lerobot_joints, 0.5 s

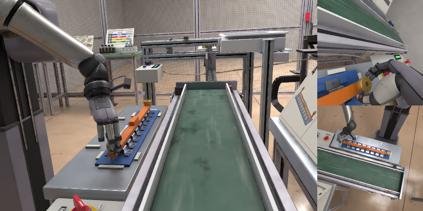R joints 127 67 18 108 49 61 -63, 445 -400 888, -1 0 -100, 48 -88 -1, 36, tips 12 15 104, 20 64 106, 6 64 105, -8 34 55. Torso joints 830. Base. Camera 656 -964 1138, -16 95 -26, 99 15 -5
{"j1.pos": 126.8, "j2.pos": 67.3, "j3.pos": 17.9, "j4.pos": 108.1, "j5.pos": 49.5, "j6.pos": 60.8, "j7.pos": -62.6, "grip.pos": 45, "thumb_x.pos": 12.1, "thumb_y.pos": 15.3, "thumb_z.pos": 104.1, "index_x.pos": 19.5, "index_y.pos": 64.0, "index_z.pos": 105.6, "middle_x.pos": 5.6, "middle_y.pos": 63.9, "middle_z.pos": 104.8, "ring_x.pos": -8.3, "ring_y.pos": 34.1, "ring_z.pos": 55.5, "t1.pos": 829.6, "forward.pos": 0.0, "left.pos": 0.0, "turn_left.pos": 0.0}

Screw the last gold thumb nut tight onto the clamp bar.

{"j1.pos": 152.3, "j2.pos": 71.3, "j3.pos": -12.8, "j4.pos": 105.7, "j5.pos": 48.5, "j6.pos": 17.3, "j7.pos": -113.9, "grip.pos": 45, "thumb_x.pos": 12.2, "thumb_y.pos": 15.4, "thumb_z.pos": 104.1, "index_x.pos": 19.5, "index_y.pos": 63.9, "index_z.pos": 105.6, "middle_x.pos": 5.6, "middle_y.pos": 64.0, "middle_z.pos": 104.8, "ring_x.pos": -8.3, "ring_y.pos": 34.1, "ring_z.pos": 55.6, "t1.pos": 829.9, "forward.pos": 0.1, "left.pos": 0.0, "turn_left.pos": 0.0}
